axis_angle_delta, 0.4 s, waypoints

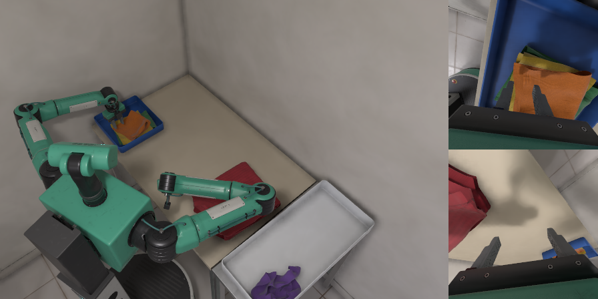R 384 -28 134, 40 30 -86, -60 80 0, 90. L 569 486 66, 0 0 -100, 99 -17 0, 36. Base. Camera -252 -698 1543, 52 33 -79, 53 -85 0

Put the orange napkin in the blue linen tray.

right position: 0.0 0.0 0.0; gripper: 9.0
left position: 0.1 0.3 -0.7; rotation: -0.03 -1.00 0.00 1.3; gripper: 4.1
base: 0.0 0.0 0.0
